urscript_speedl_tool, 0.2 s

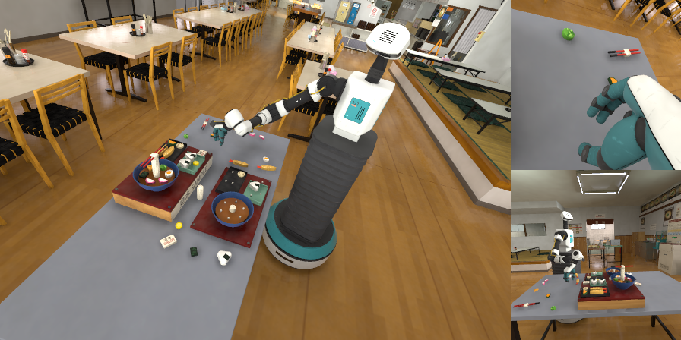R -73 749 1101, 1 100 -2, -54 2 84, 33, tips 15 23 124, 23 71 125, 6 70 125, -10 40 66, -22 39 59. Base. Camera 1602, 11 64 76, 99 -17 0

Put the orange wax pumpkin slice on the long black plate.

speedl(in_tool([-0.060, 0.224, 0.033, 0.05, 0.04, 0.91]), a=5)
rq_move(167)
set_thumb([0.000, 0.000, 0.000])
set_index([0.000, 0.000, 0.000])
set_middle([0.000, 0.000, 0.000])
set_ring([0.000, 0.000, 0.000])
set_little([0.000, 0.000, 0.000])
set_base([0.000, 0.000, 0.00])
